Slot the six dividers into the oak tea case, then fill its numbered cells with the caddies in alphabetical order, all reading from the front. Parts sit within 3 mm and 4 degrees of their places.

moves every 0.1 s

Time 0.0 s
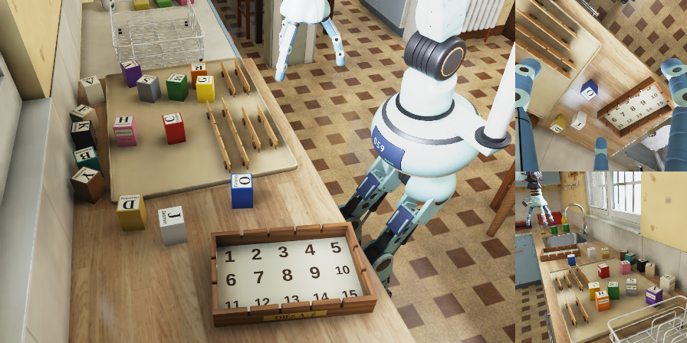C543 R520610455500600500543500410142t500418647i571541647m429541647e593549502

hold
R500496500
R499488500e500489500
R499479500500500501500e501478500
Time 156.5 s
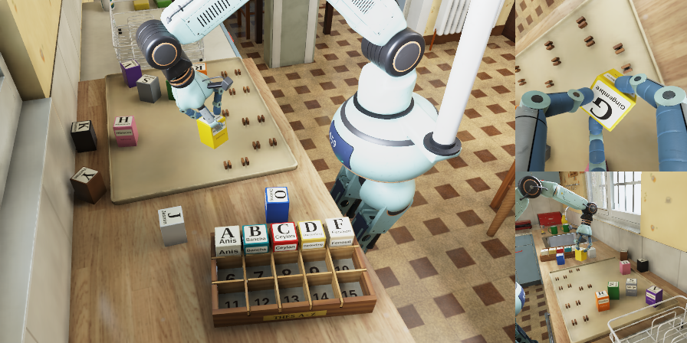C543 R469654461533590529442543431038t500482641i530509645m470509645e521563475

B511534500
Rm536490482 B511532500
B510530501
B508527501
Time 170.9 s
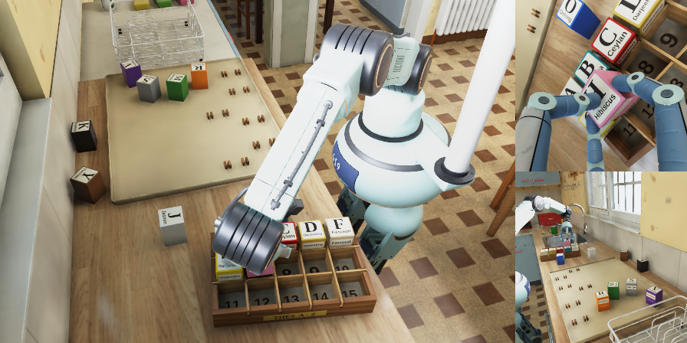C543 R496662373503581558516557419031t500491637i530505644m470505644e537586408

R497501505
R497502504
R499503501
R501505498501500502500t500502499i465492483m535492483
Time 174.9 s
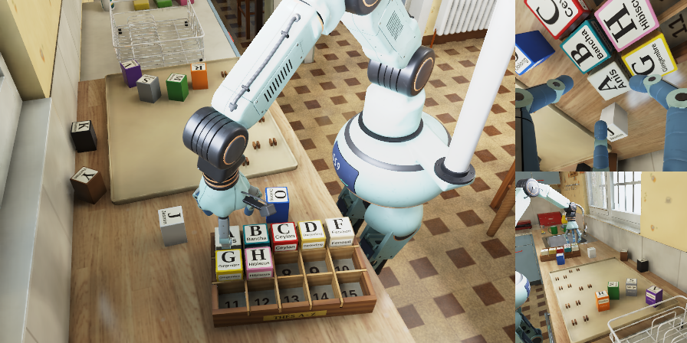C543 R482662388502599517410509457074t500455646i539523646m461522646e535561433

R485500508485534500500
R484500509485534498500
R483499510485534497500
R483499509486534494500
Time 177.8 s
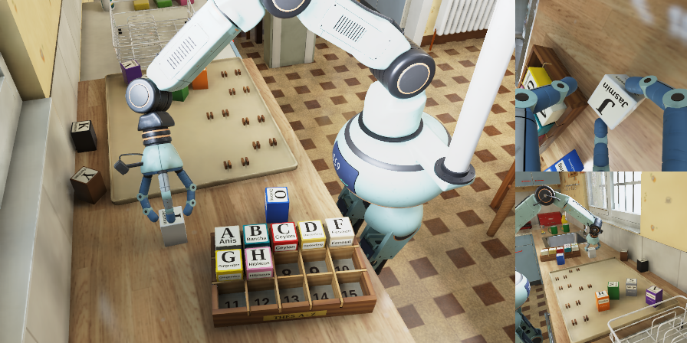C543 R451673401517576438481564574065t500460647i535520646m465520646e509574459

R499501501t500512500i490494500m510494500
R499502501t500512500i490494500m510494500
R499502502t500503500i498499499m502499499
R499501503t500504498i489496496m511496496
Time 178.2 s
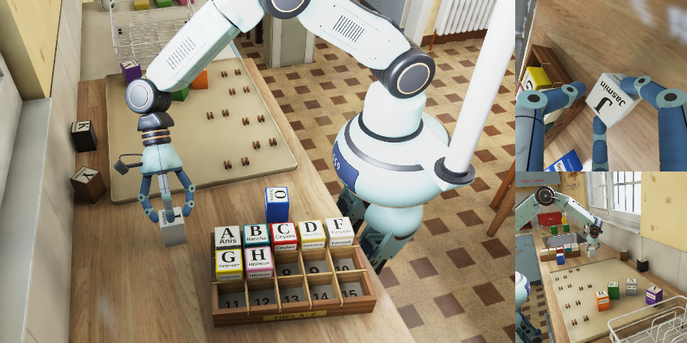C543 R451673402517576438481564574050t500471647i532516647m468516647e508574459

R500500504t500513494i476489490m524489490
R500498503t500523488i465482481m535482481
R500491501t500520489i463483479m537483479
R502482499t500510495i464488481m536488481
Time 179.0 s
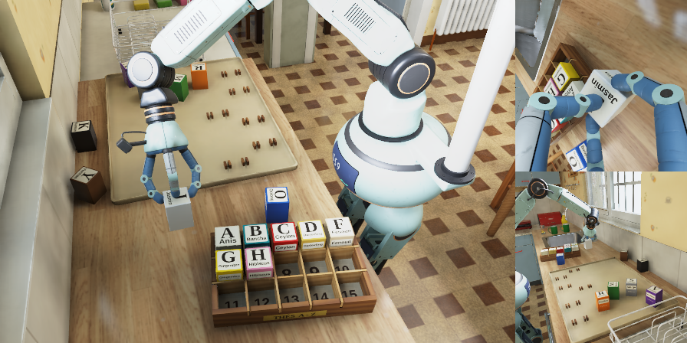C543 R456658401518576438478564573030t500493636i530504644m470504644e517564460

R538471483495468500500
R541480482494464500500t500501500
R542486480494463499500t500501500
R543490477495463498500m536494483
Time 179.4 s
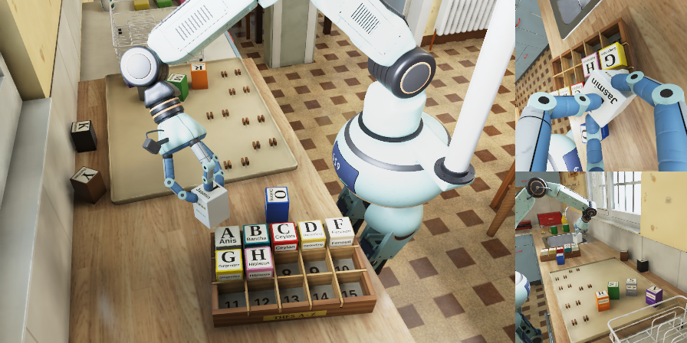C543 R476645393548572450445569547030t500492637i530504644m470504644e519564454

R544495475495462497500
R544498474495462496500
R544500475495462495500
R543502477496465495500i464494483
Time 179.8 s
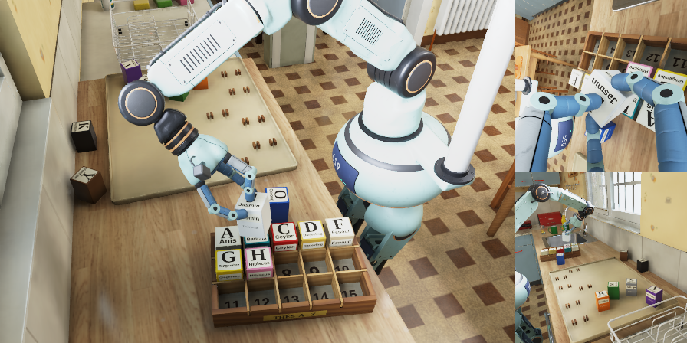C543 R495643383571567480433574506030t500492637i530504644m470504644e519571440

R539511480497473496500
R533520483498483498500
R521522490499491499500
R509518497
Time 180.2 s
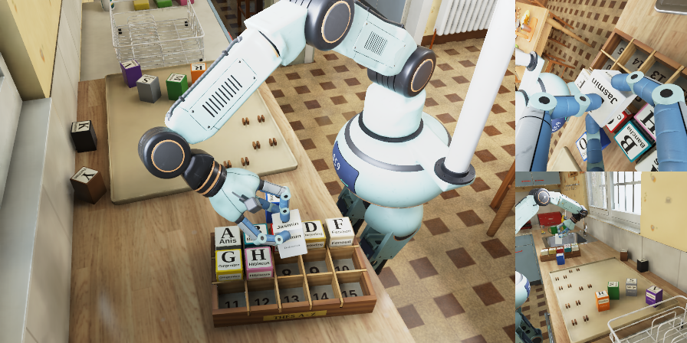C543 R509649376577564499436576485030t500492637i530504644m470504644e522577429

R501510500
Rt500501499
R500500500
hold
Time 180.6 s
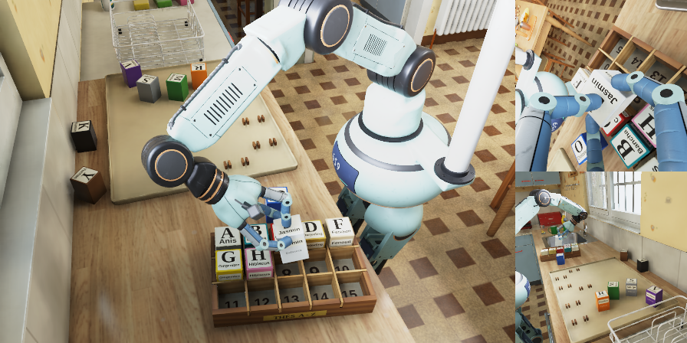C543 R510653376577564500437576484030t500492636i530504644m470504644e522577429

hold
hold
R499500501500501504500
R499500501500501507500i463495482
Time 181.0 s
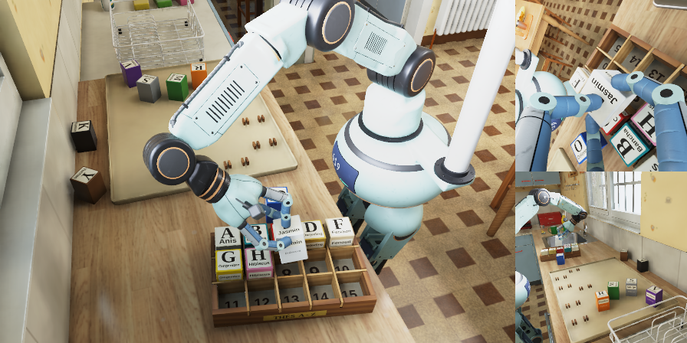C543 R510653376575566499435574485030t500492636i530504644m470504644e522576429

R500500501500500505500
R501504501
R500511500500500501500m536495482
R500517500
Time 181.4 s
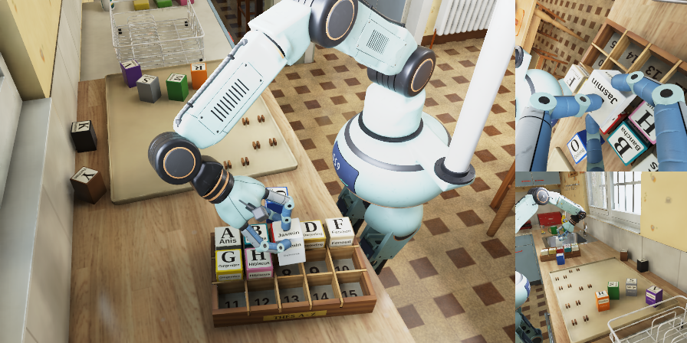C543 R510656376572570499431571485030t500492636i530504644m470504644e523575429

R501518500
R501515500
R500509500
R499505501
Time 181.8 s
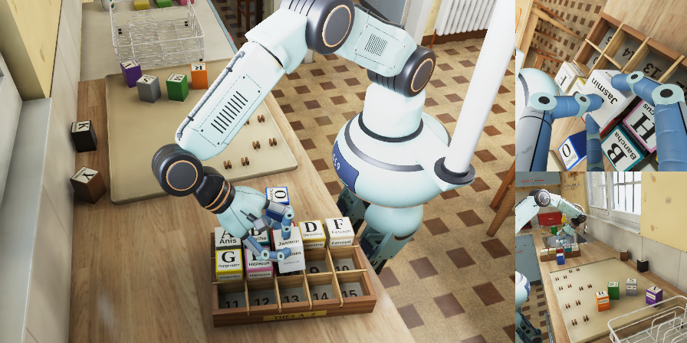C543 R510662377572569499431571485030t500492636i530504644m470504644e522577428

R496503502
R494502502
R495502501
R498504500
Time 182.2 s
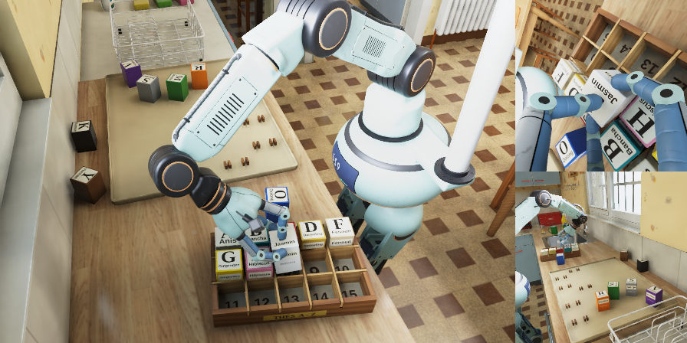C543 R508663377572570499431571485030t500492636i530504644m470504644e521579428

R501505499502500502500
R503506498503500503500i463496482
R502504498502500503500m537495482
hold
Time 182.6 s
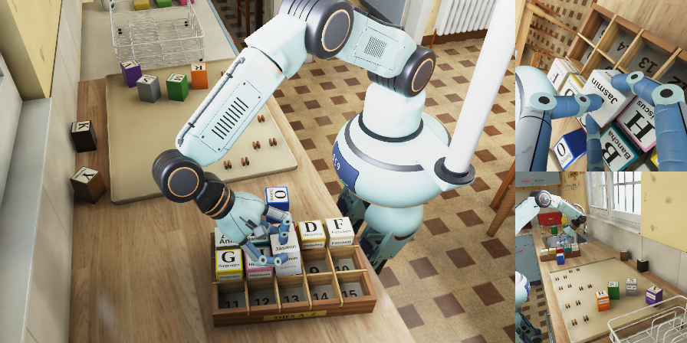C543 R509665376570572501429569487030t500492636i530504644m470504644e522579427

hold
R503502498504500505500
R506504495506500510500
R507505496506500509500
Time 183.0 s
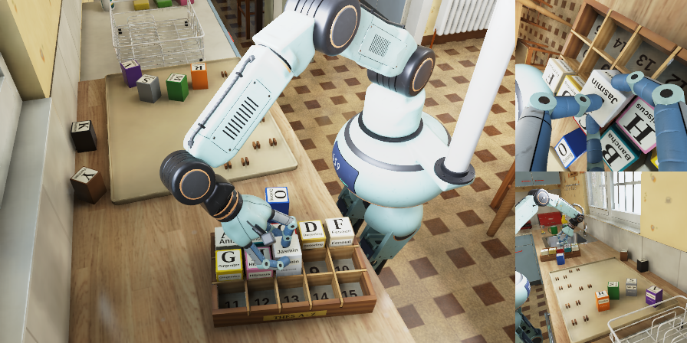C543 R510666375563578505423563490030t500493636i530504644m470504644e524577426

R504506498504500506500
R501506499t500500501i464493483m535493483
R500504500
hold
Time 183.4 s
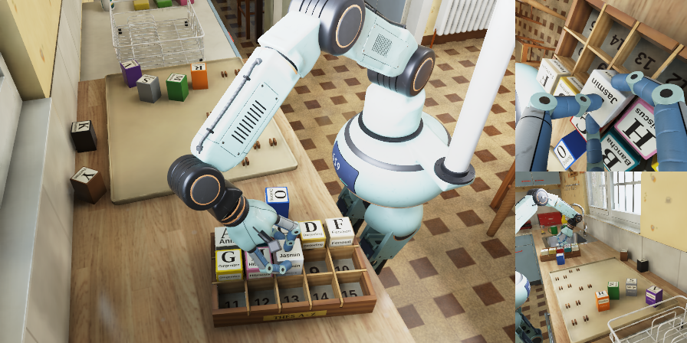C543 R511669375560580507421561492030t500492636i530504644m470504644e526576425

hold
hold
R504498499i482494493m518494493
R508496499i499500500m501500500
R509494499t500498500i502501500m498501500
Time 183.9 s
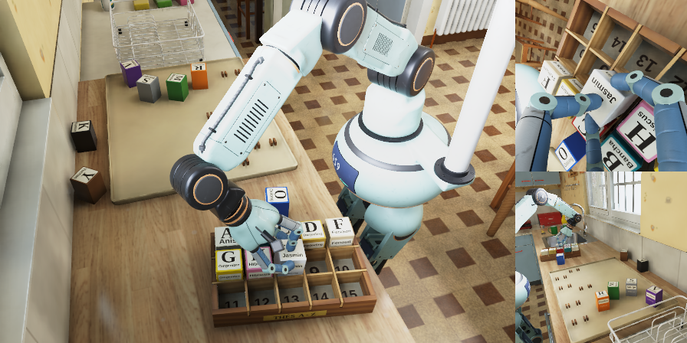C543 R512668375560580507421560492031t500492637i531503644m469503644e527575425

R508494499t500496500i503503500m497503500
R505494500t500483505i507508501m493508501
R502493501t500476508i507514502m492514502
R496491505t500477507i502512502m498512502
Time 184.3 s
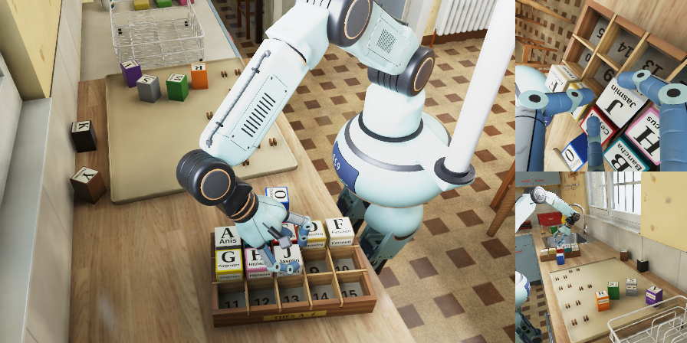C543 R515665375560580507421560492051t500477642i537511645m463511645e529573426

R487491512500502499500t500485504i499508501m501508501
R473494523500507499500t500491502i498504500m503504500
R460497533500513499500t500493501i500503500m500503500
R452498540500522498500t500495501
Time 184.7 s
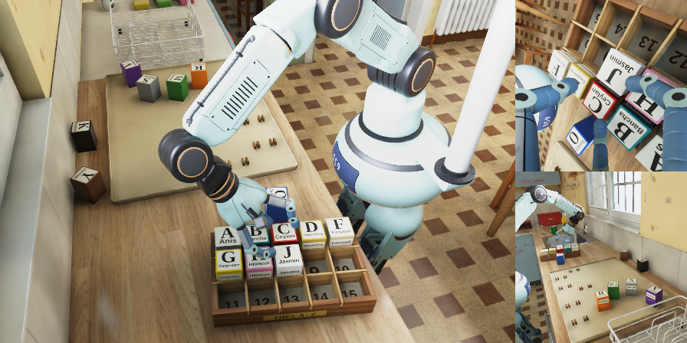C543 R504663383561579501421561500065t500460646i536520646m464520646e524571433

R449498542500531497500i501502500
R450499541499536497500
R451500539499538498500
R450499539499539498500
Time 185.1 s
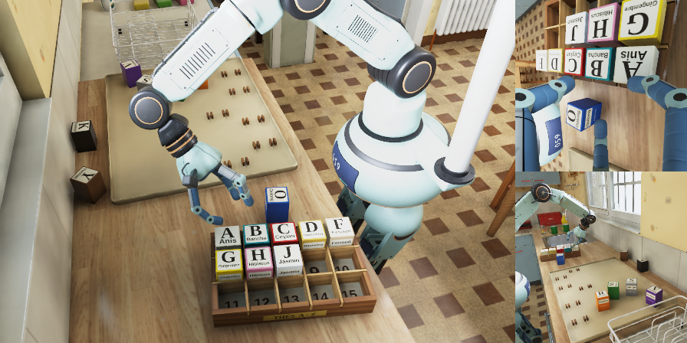C543 R482662400557576469434565538069t500457647i537521646m463521646e515570450

R449497540498539498500
R449497540497538498500
R450498541497538499500
R450500542497539499500
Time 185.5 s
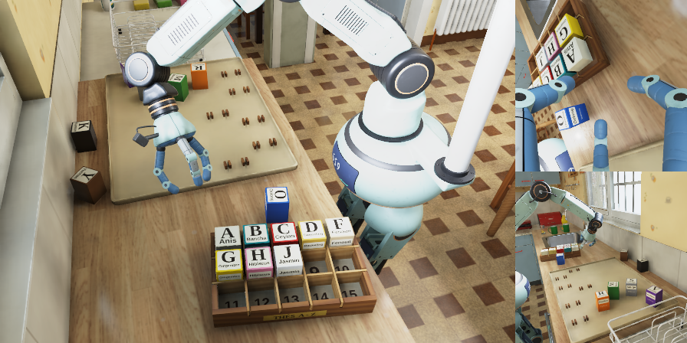C543 R462661415537573442462568562069t500457647i537521646m463521646e511568467

R451500544497539499500
R452501544497539500500
R453501542498539501500
R453501540498539501500
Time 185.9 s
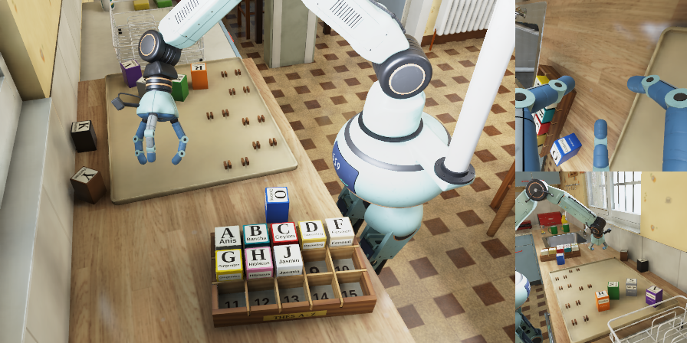C543 R437661436493569428508572569069t500457647i537521646m463521646e512566479

R453501539497538502500
R453502539498538503500
R452501541498539503500
R452500541498540503500
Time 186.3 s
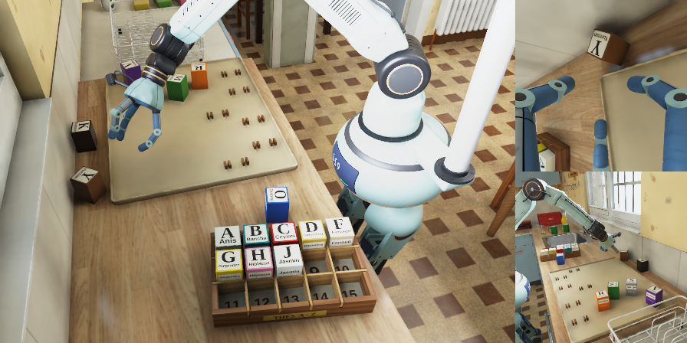C543 R415661454453566441542575551069t500457647i537521646m463521646e512566484

R453500539499539503500
R452501539500536503500
R452502540500532503500
R455504538500523502500
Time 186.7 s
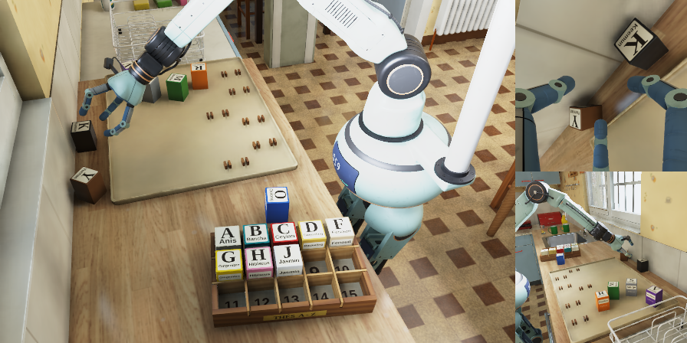C543 R394662473428563472559578522069t500457647i537521646m463521646e509570484

R461506532501513502500
R473509521501506502500
R485512508
R493508501
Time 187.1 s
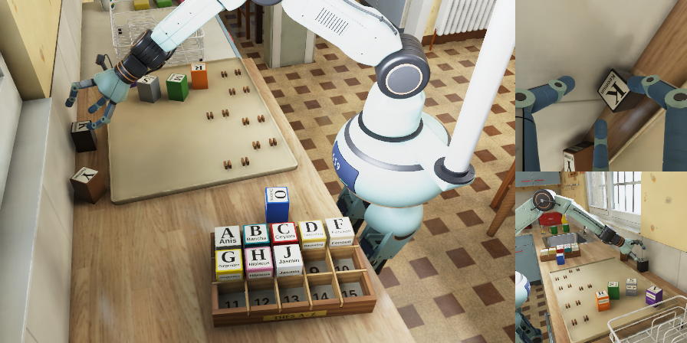C543 R383665483424562481560579514069t500457647i537521646m463521646e503579486

hold
hold
hold
hold
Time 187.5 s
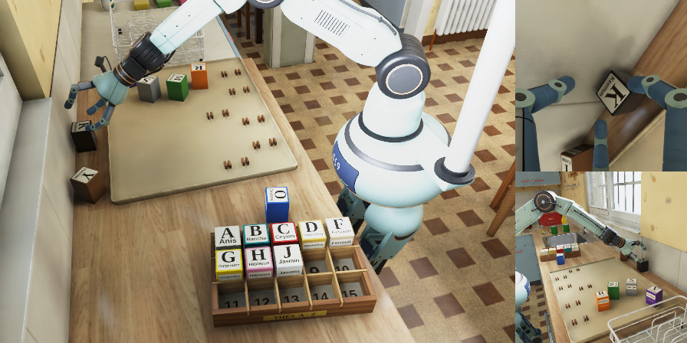C543 R382666483424562481560579515069t500457647i537521646m463521646e502580486

R498502499
R497504498
R496505498
R496504499
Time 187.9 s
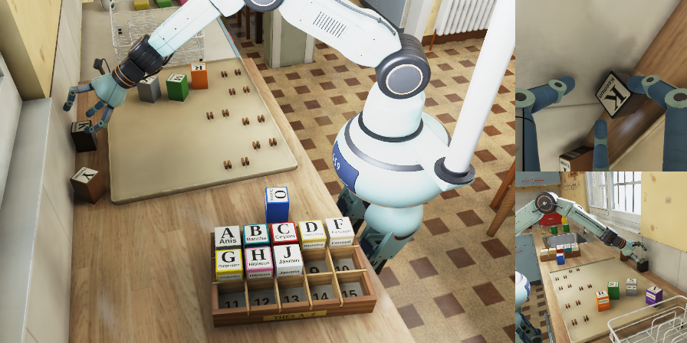C543 R381668483424562481560579515069t500457647i537521646m463521646e501582486

R497504499
R498505499
R498505499500501500500
R499505499
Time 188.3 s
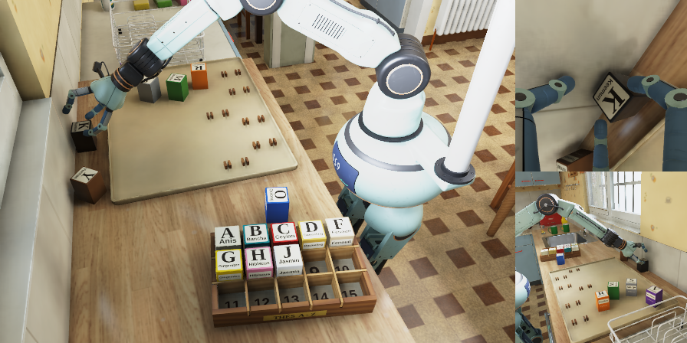C543 R380670482423562482560579514069t500457647i537521646m463521646e500584486

R499505499500500500500
R499505500t500502500i499499500m501500500
R499505500t500504500i496497500m505498500
R500504500t500501500i499500500m501500500
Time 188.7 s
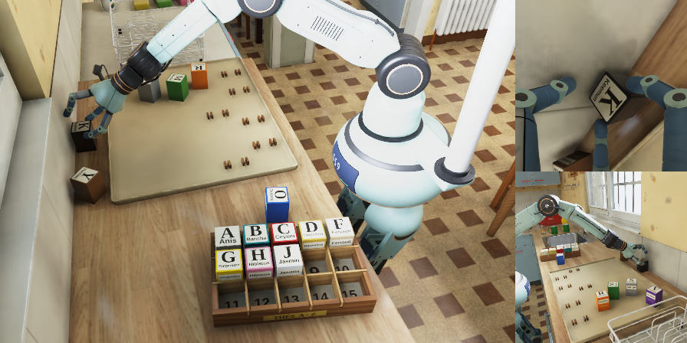C543 R379672482424562481560579515065t500460647i535520646m465520646e499585486

R500503499i499500500
Rt500499500
hold
hold
R501500501t500508500i493496500m507496500
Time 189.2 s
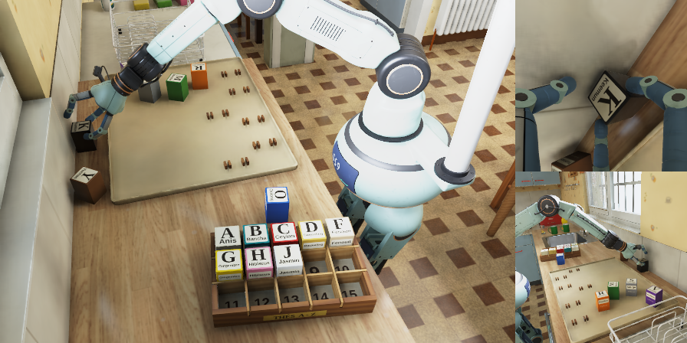C543 R379673482423562481560579514066t500459647i535520646m464521646e499585486

Rt500512500i490494500m510494500
R503500501t500512500i490494500m510494500
R504500501t500503500i499500500m501500500
R504500501t500504498i490495497m510496497
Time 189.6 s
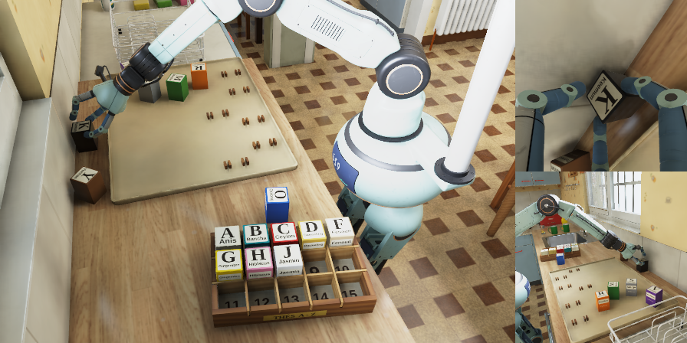C543 R381673483423562481560579514052t500470647i532517647m468517647e499585486

R504498501t500513494i477488490m523488490
R503490501t500523488i465481480m535481481
R504479498t500521489i463483479m536483480
R513468491t500510494i464488481
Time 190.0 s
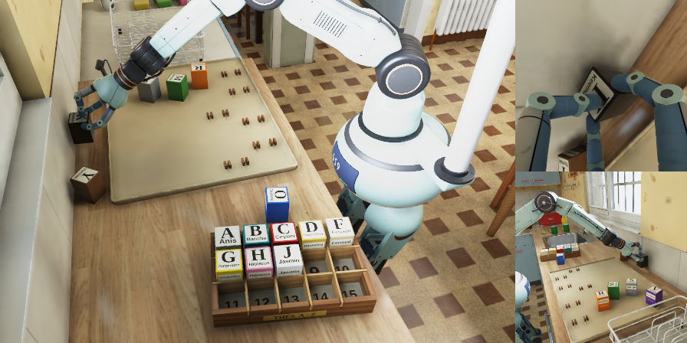C543 R383667482423562481560579514029t500493635i530503644m469504644e501581486

R524460484500499500500t500501500i465493483m535492483
R536461478500496500500t500498502
R545467474499492500500
R551476470498488500500t500500501
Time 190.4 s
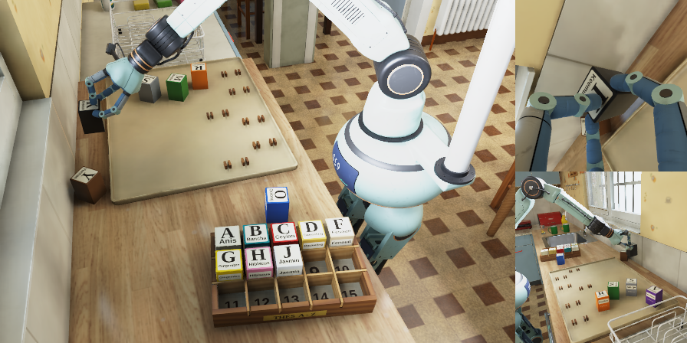C543 R396652474424561477558579517030t500492636i529503644m469504644e514564482

R555483465498484500500t500501500
R555490463498482499500m535494483
R554494462498481499500
R553499464498481499500t500501499
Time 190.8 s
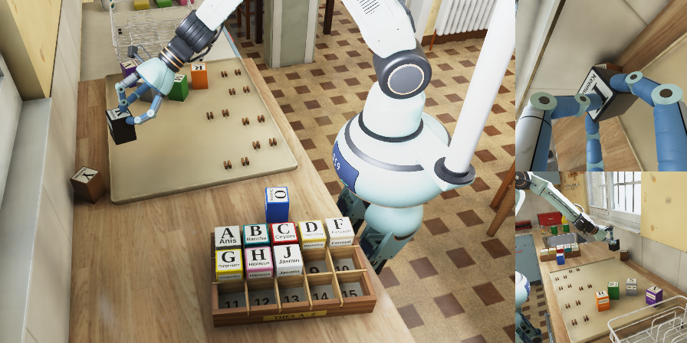C543 R419647458432560458552580529030t500492637i529503644m469504644e527552480

R554502464498480499500
R554503463498480499500
R554502462497480499500
R554501461497480499500
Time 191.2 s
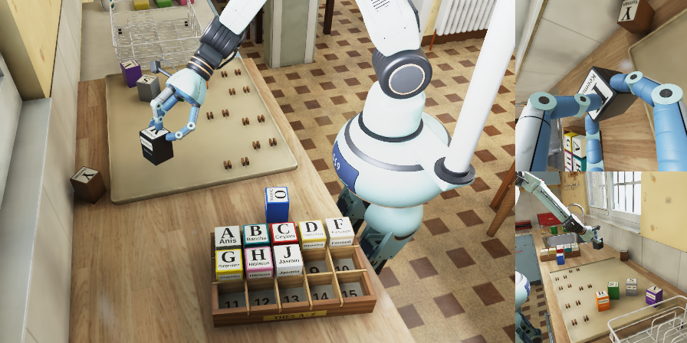C543 R446647440449558437542581541030t500492636i529503644m469504644e535547478

R553500461498480499500i466494484
R553499461498480499500
R554499462498480499500
R554501463498480498500
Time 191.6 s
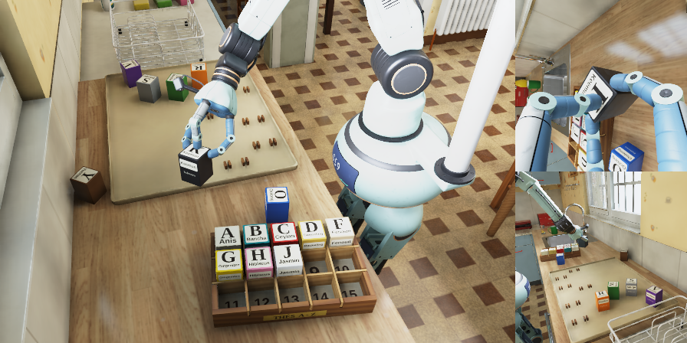C543 R469647423469557424530582550030t500492636i530503644m469504644e542544475

R555504461498480498500m536495484
R554504461498480498500
R553503461498480498500
R552502462498480498500
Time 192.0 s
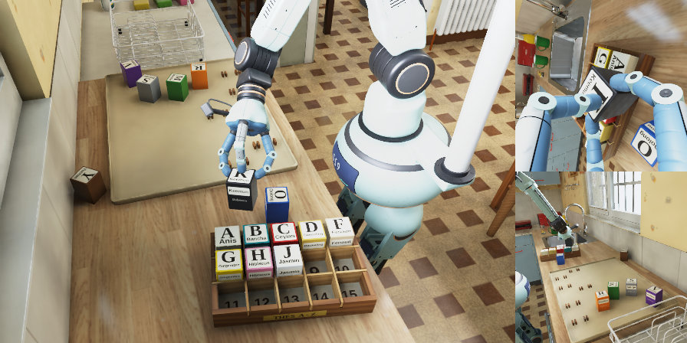C543 R493649406493556418517582554030t500492636i530503643m469504644e545542470

R553502461498481498500
R555501458498483498500
R553501458499486498500
R548503462499490499500
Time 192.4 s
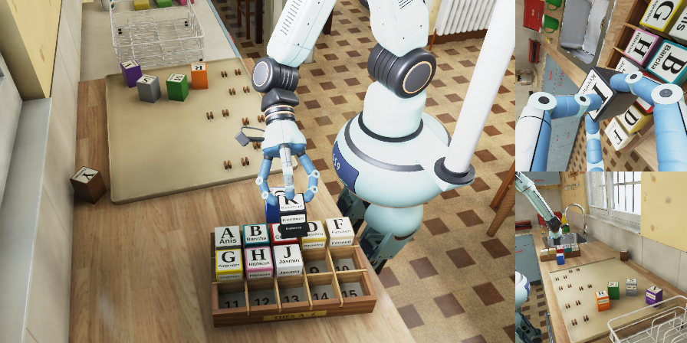C543 R516649389512555417506583556030t500492636i530503643m469504644e549542464

R541506469499494499500
R527511481
R513515492m535495484
R504511498t500502499
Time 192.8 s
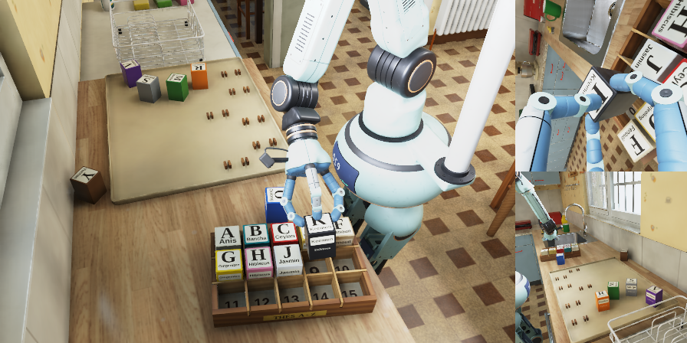C543 R525653382516554418505583556030t500492636i530503643m469504644e549543458

hold
hold
hold
hold
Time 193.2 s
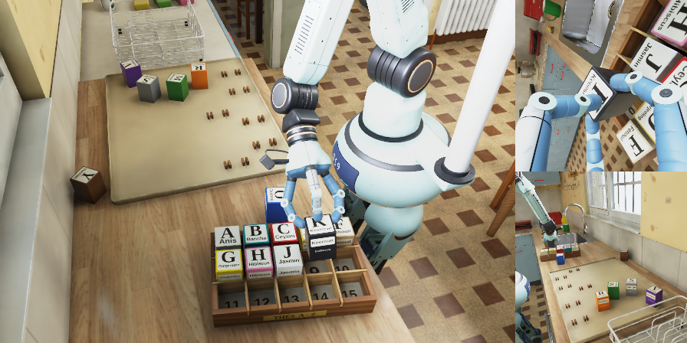C543 R526654382516554417505583555030t500492636i530503643m469504644e548543458

R499509499499499500500
R498519498
R497520498
R498515499
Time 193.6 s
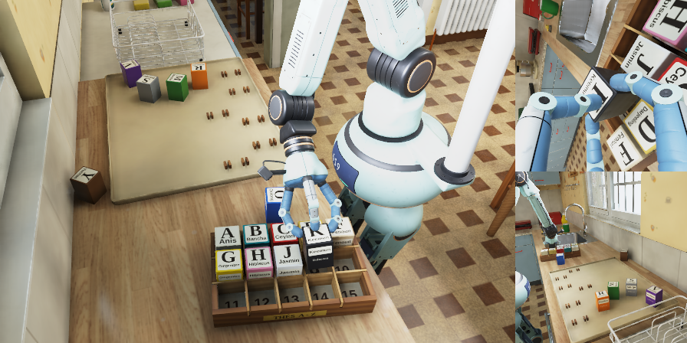C543 R525661381517553417504584555030t500492636i530503643m469504644e542547454

R500508500
R499504501
R497502502
R496501503
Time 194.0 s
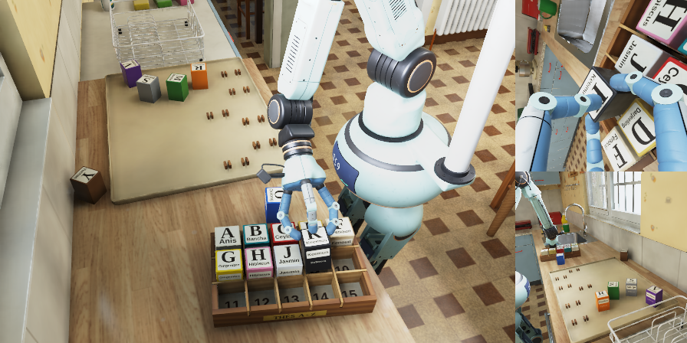C543 R524663381516553417504584555030t500492636i530503644m469504644e540549453

R497502503
R499504501
R501505499502500502500
R502505498503500504500
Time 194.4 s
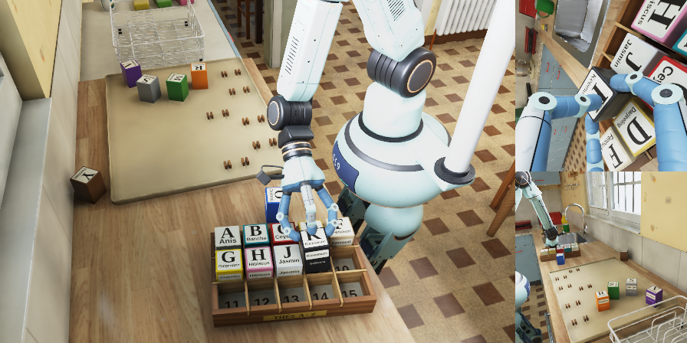C543 R524664382516554418504583556030t500492636i530503644m469504644e539549452

R502503499
hold
hold
R503503498504500504500
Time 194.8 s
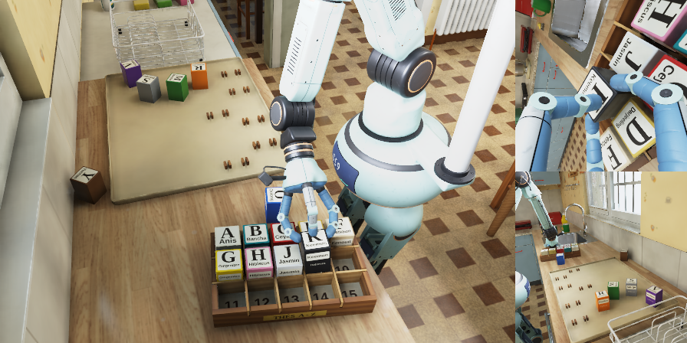C543 R525665382515556419502582557030t500492636i530503644m469504644e540549452

R506505496507500508500
R507506496507500508500
R505507498504500505500i466495484
R502506499502500502500t500502498
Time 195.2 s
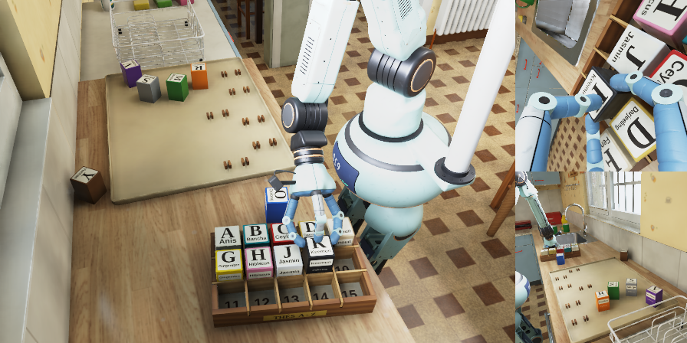C543 R527669380509564424494577564030t500493636i530503643m469504644e544547450

R501504500
hold
Rt500501500
Rm536495484
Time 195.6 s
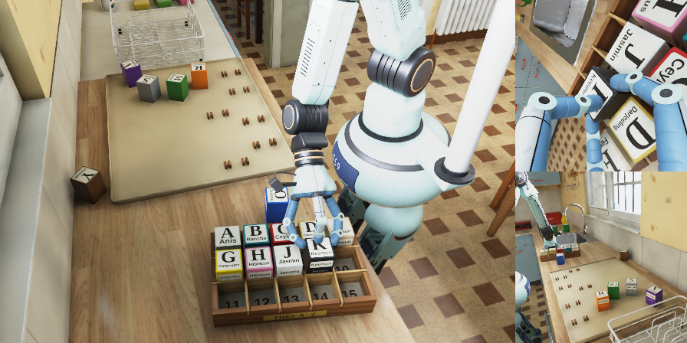C543 R527669380509565424494576564029t500493635i530503644m469504644e544548450

Ri465495484
R500500499i474492488m528493488
R499498496i490498498m510498498
R499496492t500499500i501501500m499500500
